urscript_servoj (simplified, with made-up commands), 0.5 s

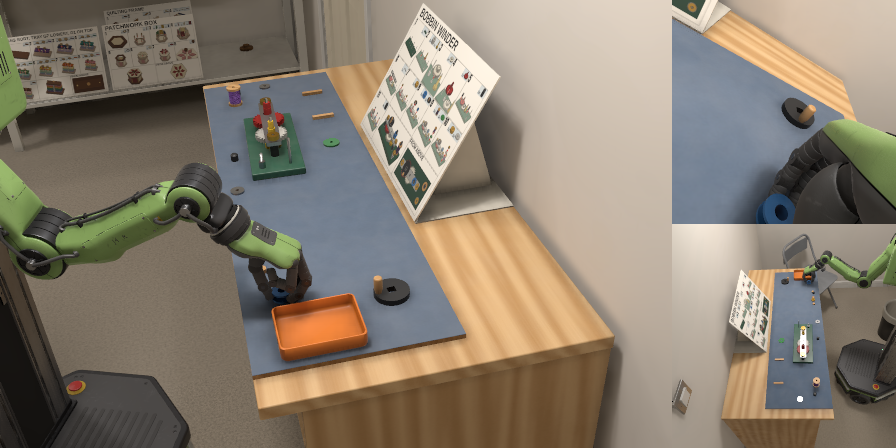R joints 22 -4 95 -81 -7, 592 -117 32, 0 0 -100, 99 12 0, 20, tips 14 27 124, 24 63 126, 6 62 125, -10 40 61. Torso joints 700. Base. Camera 893 -1021 780, -18 81 -55, 98 18 -6
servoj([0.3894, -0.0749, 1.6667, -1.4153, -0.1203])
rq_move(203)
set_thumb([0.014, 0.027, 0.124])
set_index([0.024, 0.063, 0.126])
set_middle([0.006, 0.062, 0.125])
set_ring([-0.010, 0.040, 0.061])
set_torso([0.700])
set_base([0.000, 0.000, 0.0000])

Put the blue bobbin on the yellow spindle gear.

servoj([0.4624, -0.0846, 1.8335, -1.6527, -0.1272])
rq_move(241)
set_thumb([0.016, 0.037, 0.122])
set_index([0.023, 0.057, 0.124])
set_middle([0.006, 0.057, 0.123])
set_ring([-0.010, 0.041, 0.058])
set_base([0.000, 0.000, -0.0005])
